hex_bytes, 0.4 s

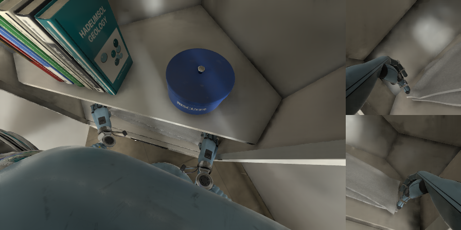R 167 672 103, -4 96 26, 41 -22 88, 39, tips 16 61 127, 24 117 127, 7 117 127, -11 117 122, -27 120 106. L -408 659 293, -29 84 45, 24 52 -82, 37, tips 16 -62 127, 25 -116 128, 6 -116 127, -11 -117 123, -28 -119 106. Camera 954, 0 93 36, 100 0 0

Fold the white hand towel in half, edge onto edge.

81484E77B8B883288EA2F800800800800800800800800800800800800800800800800800800800800800A97800800800800800800800800800800800800800800800
